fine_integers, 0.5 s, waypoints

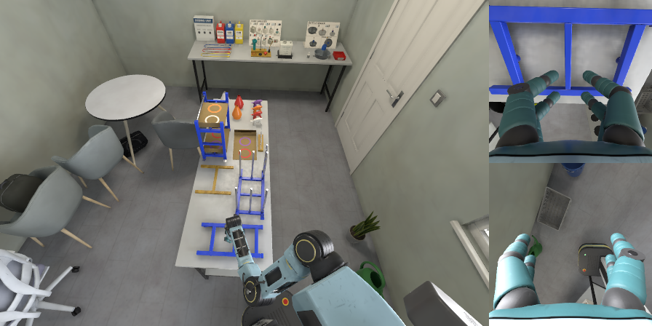R 251 -560 276, 8 -15 -99, -100 0 -8, 112, tips 19 -66 131, 19 66 131, -19 66 131, -19 -66 131. L -77 511 109, 0 0 -100, 89 -46 0, 34, tips 19 25 132, 19 -25 132, -19 -25 131, -19 25 131. Base. Camera -194 178 1262, 27 54 -80, 90 -44 1
25066,-56013,27600,21727,-21900,2524,11170,1857,-6591,13113,1857,6585,13115,-1857,6577,13118,-1857,-6572,13120,-7698,51118,10860,-26834,-16241,5,3354,1869,2503,13167,1857,-2471,13159,-1857,-2468,13118,-1857,2523,13118,0,0,0

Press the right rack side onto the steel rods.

25070,-55984,27616,21721,-21892,2513,11170,1857,-6591,13113,1857,6585,13115,-1857,6577,13118,-1857,-6572,13120,-7412,52966,2700,-26966,-16166,-77,3344,1869,2505,13163,1857,-2481,13154,-1857,-2550,13112,-1857,2527,13112,-7,6,0
